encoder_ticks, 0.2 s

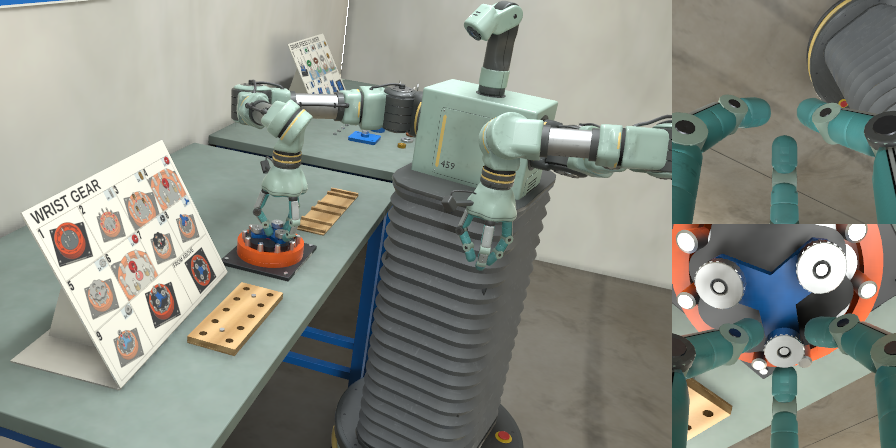R joints 87 51 -81 112 -130 119 75, 458 -259 77, 0 0 -100, -57 82 0, 31, tips 0 -23 147, 21 12 146, -20 12 146. L joints 113 40 -103 121 -105 101 -53, 409 166 141, 0 0 -100, -16 -99 0, 21, tips 0 18 146, 16 -9 147, -16 -9 147. Torso joints 315. Base. Camera 1569 496 676, -80 -45 -39, -52 84 11
3042,2633,1121,3320,571,3405,2903,31,0,-23,147,21,12,146,-20,12,146,3338,2506,879,3421,858,3192,1450,21,0,18,146,16,-9,147,-16,-9,147,315,0,0,2048

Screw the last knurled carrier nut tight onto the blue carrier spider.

3091,2636,1056,3320,619,3350,2517,32,0,-24,147,21,12,146,-21,12,146,3338,2506,880,3421,858,3192,1450,21,0,18,146,16,-9,146,-17,-9,146,315,0,0,2048
